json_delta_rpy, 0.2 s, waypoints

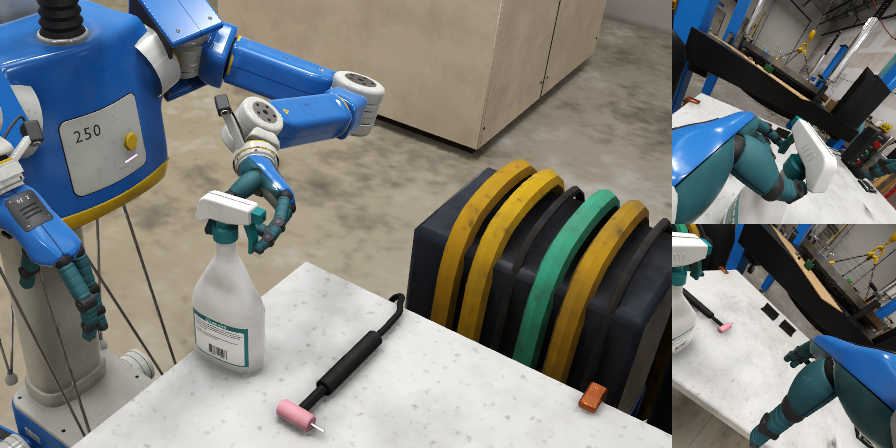R 490 -367 231, 0 0 -100, 100 0 0, 96, tips 15 -12 123, 21 106 124, 4 106 125. L 535 -129 213, 13 -96 -26, -99 -13 0, 37, tips 15 -12 125, 15 -86 126, 6 -44 74. Camera 1142 -780 849, -47 67 -57, 80 60 5

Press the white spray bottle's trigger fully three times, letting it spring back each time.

{"right": {"position": {"x": 0.1, "y": 0.0, "z": 0.0}, "rotation": {"roll": -0.1, "pitch": 0.0, "yaw": 0.0}}, "left": {"position": {"x": -0.3, "y": 0.1, "z": -0.2}, "grip": 0.15, "thumb": {"thumb_x": 1.5, "thumb_y": -24.1, "thumb_z": -4.5}, "index": {"index_x": 3.0, "index_y": 32.5, "index_z": -6.0}, "middle": {"middle_x": 0.0, "middle_y": 0.0, "middle_z": -3.0}}}
